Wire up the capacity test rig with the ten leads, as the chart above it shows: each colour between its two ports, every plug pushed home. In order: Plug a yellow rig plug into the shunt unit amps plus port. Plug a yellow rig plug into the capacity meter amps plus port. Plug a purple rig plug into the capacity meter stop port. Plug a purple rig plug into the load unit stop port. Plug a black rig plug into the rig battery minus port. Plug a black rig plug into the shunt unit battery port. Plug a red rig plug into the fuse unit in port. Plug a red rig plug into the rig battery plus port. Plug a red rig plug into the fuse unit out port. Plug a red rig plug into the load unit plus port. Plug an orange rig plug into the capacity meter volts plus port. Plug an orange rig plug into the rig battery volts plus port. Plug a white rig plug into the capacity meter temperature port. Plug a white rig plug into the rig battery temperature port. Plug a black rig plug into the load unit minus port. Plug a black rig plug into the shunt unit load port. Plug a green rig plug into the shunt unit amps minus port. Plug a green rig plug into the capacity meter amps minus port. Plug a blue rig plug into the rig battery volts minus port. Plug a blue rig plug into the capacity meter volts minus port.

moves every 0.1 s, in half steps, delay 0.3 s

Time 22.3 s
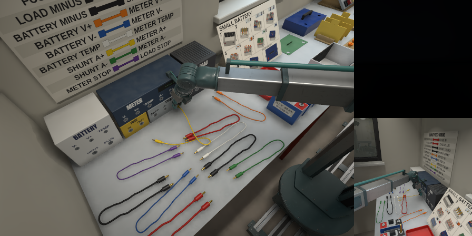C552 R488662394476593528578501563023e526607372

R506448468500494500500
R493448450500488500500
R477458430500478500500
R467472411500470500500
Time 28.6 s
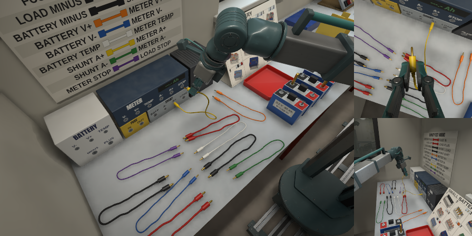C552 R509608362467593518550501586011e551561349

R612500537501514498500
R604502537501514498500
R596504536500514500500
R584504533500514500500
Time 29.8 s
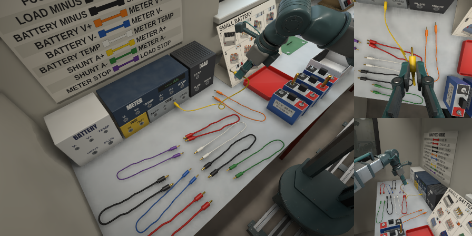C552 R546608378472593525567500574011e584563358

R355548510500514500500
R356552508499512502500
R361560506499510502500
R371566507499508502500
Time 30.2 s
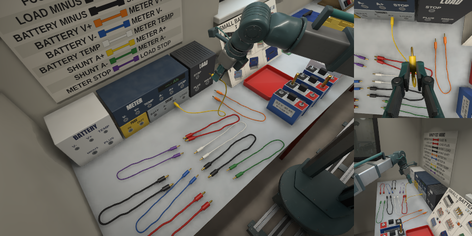C552 R525614382474593527572500569011e563566361

R388574509500508500500
R412582514
R439594516
R462594516
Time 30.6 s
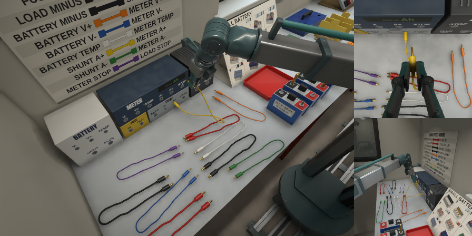C552 R504622383476593528576500565011e542573362

R480584514
R490562509
hold
hold
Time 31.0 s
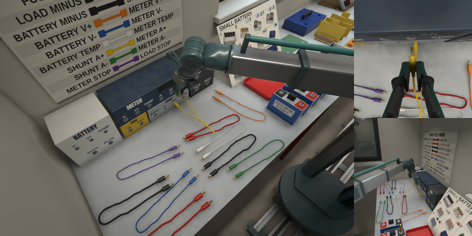C552 R492636385477593529578500563011e530584364

hold
hold
hold
R499500504
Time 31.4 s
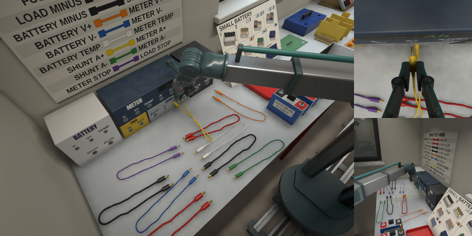C552 R491643386477593529578500563011e528591365

R497502507
R494502511
R491502512
R491502514
R491500514
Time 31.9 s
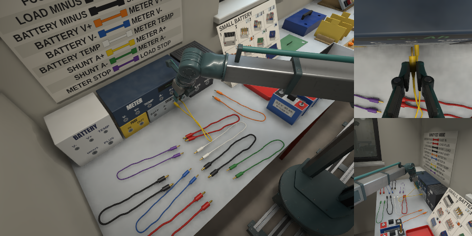C552 R491643387477593529578500563011e528591366

R491500514
R490500515
R489502519
R488504521
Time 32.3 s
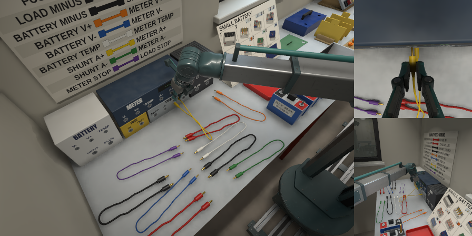C552 R490644388477593528578500563011e527591367

R491504518
R492504516
R489504519
R488504521
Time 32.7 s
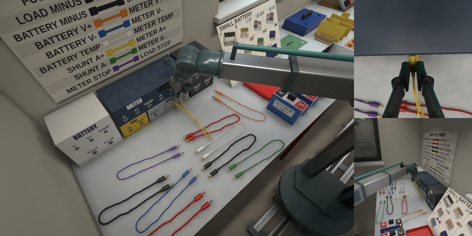C552 R488643390476593528577500563011e526591369

R487504523
R488504521
R485504522
R500504504502500501500
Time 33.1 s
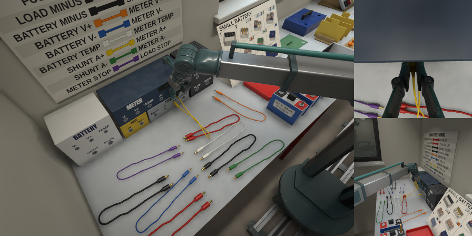C552 R487643391477593528577501563011e525591371

hold
hold
hold
hold
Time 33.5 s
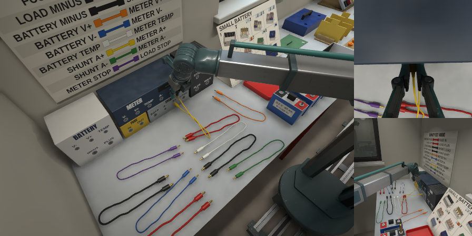C552 R487643391477594527577501563011e524591371

hold
R499500502500500500500
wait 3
R500500500
hold
hold
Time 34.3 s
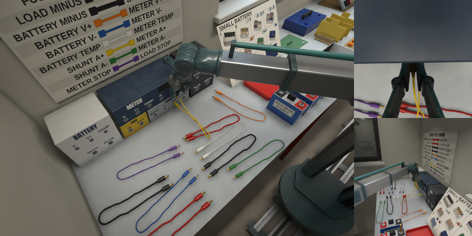C552 R487643391476593527577501564011e525591371

hold
R500500500500500500514
R500500500500500500512
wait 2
R501496498
R507478494504502501500
R512458485504504501500
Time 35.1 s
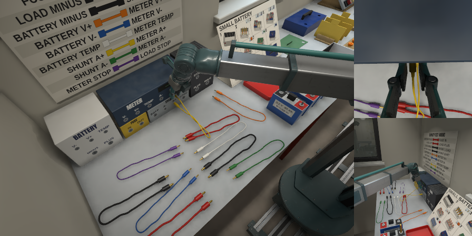C552 R487643391476593527577501564023e525591371

R514452473504518501500
R512458462502534501500
R507476452500554500500
R501492441500568500500
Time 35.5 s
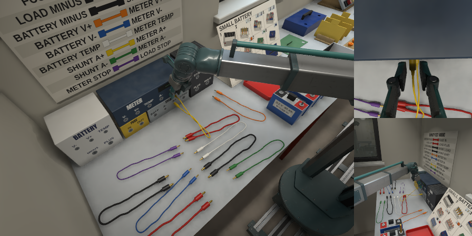C552 R488641391476593528578501563023e526589370

R496506430501578498500
R492518424501582498500
R490532419501584498500
R488540417500586500500
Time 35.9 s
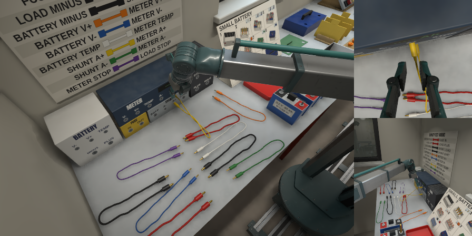C552 R489636384483593533590501544023e523585361

R488546417500586500500
R487548414500586500500
R485552415501586498500
R483556415501586498500
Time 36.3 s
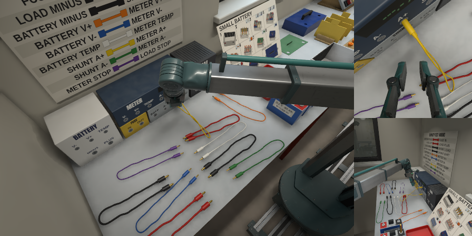C552 R487640373499593537600500502023e513588350

R481556420501586498500
R482556423500586500500
R482556427500584500500
R483556432500580500500
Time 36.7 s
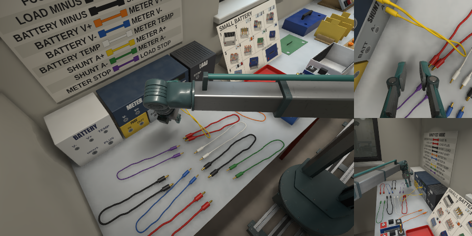C552 R485647361516593534591500458023e502595340

R484552441500570500500
R487548450500558500500
R493534467500540500500
hold
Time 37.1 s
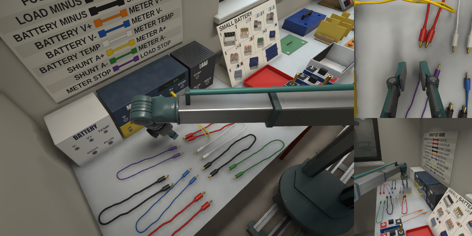C552 R482656350529593524564500423023e492602335

R498508493498510499500
R499502497
hold
hold
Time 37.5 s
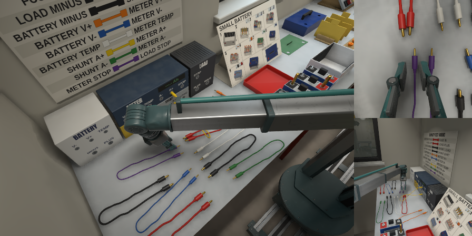C552 R481662344534592516543500410023e487608333

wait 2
R503512499
R505522498502502501500
R506534496
R504536495
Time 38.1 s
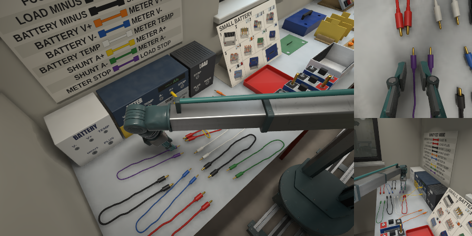C552 R480662344535592515541499409023e487608334

R501532496
R501524498
R500514500
R500508500500500500477
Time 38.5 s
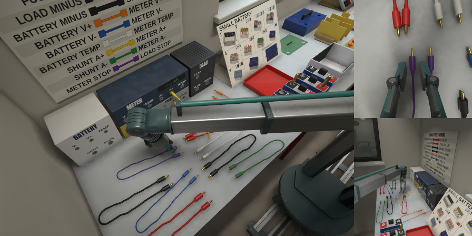C552 R481666343535592516541500409023e487612333

hold
hold
hold
hold
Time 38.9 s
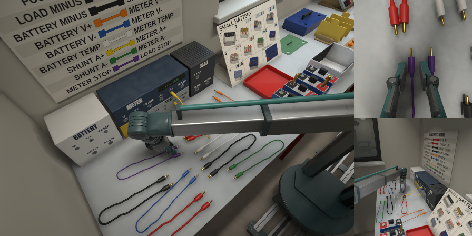C552 R481669343535592516541500409023e487614333

hold
R500498500
R500488500
R500472500
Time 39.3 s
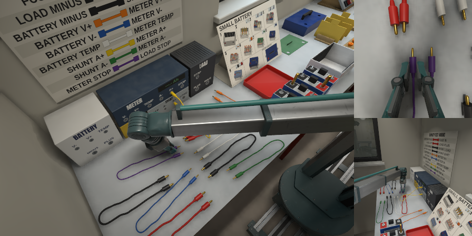C552 R481669343535592516541500409011e487614333

R502450501500490500500
R505432504500480500500
R508414507500466500500
R509404510500456500500
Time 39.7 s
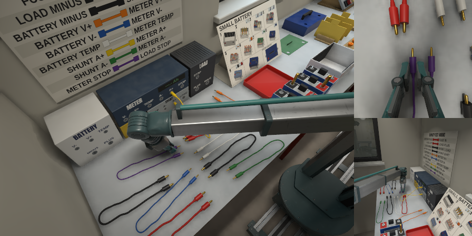C552 R481668343535592516541500409011e487613333

R510398514500446500500
R509396521500440500500
R512396530500436500500
R516398538500434500500
